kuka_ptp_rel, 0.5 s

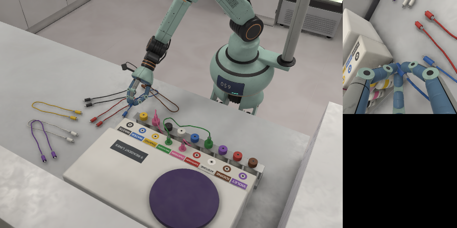R joints 35 30 115 119 34 28, 553 -257 95, 79 0 -61, -61 -14 -78, 10, tips 0 -13 147, 12 4 147, -12 4 147. Torso joints 298. Base. Camera 1360 392 1027, -62 -35 -70, -50 86 1

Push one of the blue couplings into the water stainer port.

PTP_REL {A1 1.85, A2 -4.48, A3 -4.18, A4 -22.66, A5 1.21, A6 4.79}
GRIP(0.0)
